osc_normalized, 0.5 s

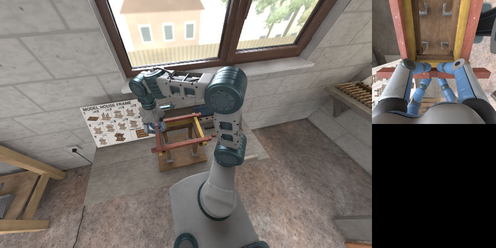R 424 198 305, 0 0 -100, -71 71 0, 26, tips 0 -22 156, 22 0 157, 0 23 156, -22 0 157. Base. Head -14 52. Camera 13 145 826, 60 -15 -78, -25 -97 0

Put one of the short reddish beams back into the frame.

[-0.007, 0.094, -0.091, 0.000, 0.000, 0.000, 0.86, 0.000, 0.000, 0.000, -0.006, 0.000, 0.001, 0.000, 0.000, 0.006, 0.000, 0.000, 0.000, 0.000, 0.000, 0.000, 0.000, 0.000]
